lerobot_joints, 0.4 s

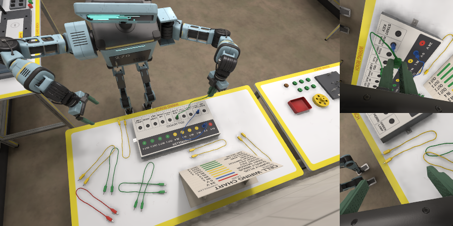R joints -11 117 43 114 126 -59 -37, 473 -271 216, 15 45 -88, 95 -31 0, 110. L joints 122 61 -75 92 -82 97 -48, 541 363 229, 12 -18 -98, 98 17 9, 12. Torso joints 385. Base. Camera 988 -89 1056, -42 20 -88, 32 95 7
{"right_j1.pos": -10.5, "right_j2.pos": 116.7, "right_j3.pos": 42.5, "right_j4.pos": 114.0, "right_j5.pos": 125.5, "right_j6.pos": -58.6, "right_j7.pos": -37.2, "right_grip.pos": 100, "left_j1.pos": 122.0, "left_j2.pos": 61.2, "left_j3.pos": -74.7, "left_j4.pos": 92.4, "left_j5.pos": -82.0, "left_j6.pos": 96.8, "left_j7.pos": -47.9, "left_grip.pos": 11, "t1.pos": 385.0, "forward.pos": 0.0, "left.pos": 0.0, "turn_left.pos": 0.0}

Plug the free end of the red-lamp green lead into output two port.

{"right_j1.pos": -11.0, "right_j2.pos": 116.8, "right_j3.pos": 42.3, "right_j4.pos": 114.0, "right_j5.pos": 125.3, "right_j6.pos": -58.3, "right_j7.pos": -37.3, "right_grip.pos": 100, "left_j1.pos": 121.7, "left_j2.pos": 54.8, "left_j3.pos": -73.9, "left_j4.pos": 93.9, "left_j5.pos": -86.1, "left_j6.pos": 101.0, "left_j7.pos": -56.0, "left_grip.pos": 0, "t1.pos": 386.8, "forward.pos": -0.1, "left.pos": -0.1, "turn_left.pos": 0.0}
